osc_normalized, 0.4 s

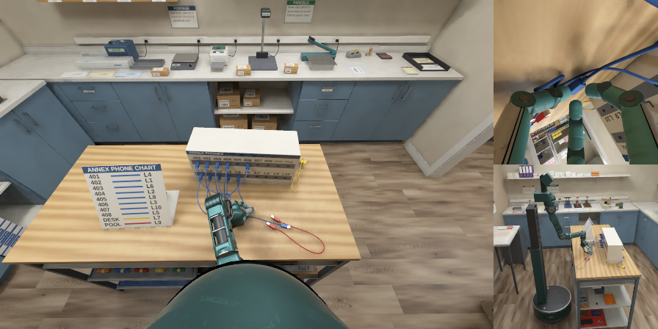R 509 -6 29, 54 -54 -64, 69 -15 71, 18, tips 0 -17 152, 20 12 153, -11 6 153. Base. Head 0 50. Camera 106 0 831, 64 0 -77, 0 -100 0

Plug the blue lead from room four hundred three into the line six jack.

[0.058, -0.037, -0.009, -0.026, 0.026, -0.113, 0.75, 0.000, 0.000, 0.000, 0.000, 0.000, 0.000, 0.000, 0.000, 0.000, 0.000, 0.000, 0.000, 0.000, 0.000]
